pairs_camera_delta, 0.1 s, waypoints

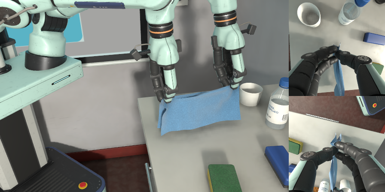R 62 -3 792, 11 85 51, -29 -47 83, 0, tips 0 -9 176, 15 5 178, -15 5 178. L 262 -42 840, 23 89 40, 27 34 -90, 0, tips 0 6 176, 15 -8 178, -15 -8 177. Camera 1461, -3 -85 -53

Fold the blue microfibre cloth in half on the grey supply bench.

R: position x=-11 y=+14 z=+54 rotation rx=-0.3 ry=+0.2 rz=-0.2 thumb thumb_x=+0 thumb_y=+25 thumb_z=-14 index index_x=+0 index_y=-19 index_z=-10 middle middle_x=+0 middle_y=-21 middle_z=-11 | L: position x=-10 y=+13 z=+54 rotation rx=+4.3 ry=-3.8 rz=+5.7 thumb thumb_x=+0 thumb_y=-26 thumb_z=-15 index index_x=+0 index_y=+21 index_z=-11 middle middle_x=+0 middle_y=+20 middle_z=-9
